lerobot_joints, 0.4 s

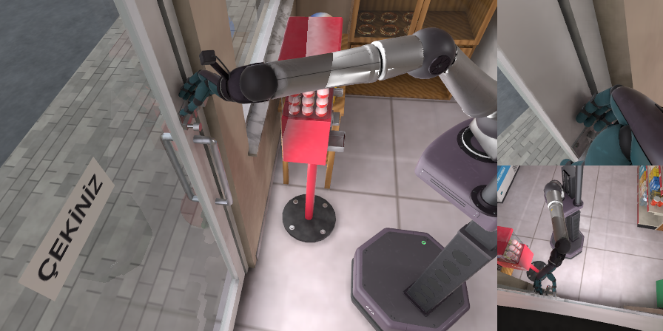R joints -62 49 7 40 -57 52 129, 501 666 1425, 34 73 -59, 91 -42 0, 50, tips 15 14 124, 18 78 125, 4 80 125, -12 81 122, -27 83 109. Torso joints 880. Camera -141 830 1971, 55 -26 -79, -55 -83 -10
{"j1.pos": -61.7, "j2.pos": 49.0, "j3.pos": 7.4, "j4.pos": 39.5, "j5.pos": -57.1, "j6.pos": 51.9, "j7.pos": 129.1, "grip.pos": 52, "thumb_x.pos": 15.0, "thumb_y.pos": 13.6, "thumb_z.pos": 124.4, "index_x.pos": 18.5, "index_y.pos": 77.7, "index_z.pos": 124.6, "middle_x.pos": 4.0, "middle_y.pos": 80.2, "middle_z.pos": 125.4, "ring_x.pos": -12.5, "ring_y.pos": 80.8, "ring_z.pos": 121.7, "little_x.pos": -27.4, "little_y.pos": 83.2, "little_z.pos": 109.5, "t1.pos": 880.0}

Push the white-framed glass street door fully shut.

{"j1.pos": -63.2, "j2.pos": 42.8, "j3.pos": 5.4, "j4.pos": 51.5, "j5.pos": -59.3, "j6.pos": 48.4, "j7.pos": 135.5, "grip.pos": 56, "thumb_x.pos": 14.6, "thumb_y.pos": 13.6, "thumb_z.pos": 124.7, "index_x.pos": 24.1, "index_y.pos": 85.1, "index_z.pos": 126.1, "middle_x.pos": 4.0, "middle_y.pos": 80.1, "middle_z.pos": 125.4, "ring_x.pos": -12.5, "ring_y.pos": 81.4, "ring_z.pos": 121.8, "little_x.pos": -27.4, "little_y.pos": 83.1, "little_z.pos": 109.5, "t1.pos": 880.0}
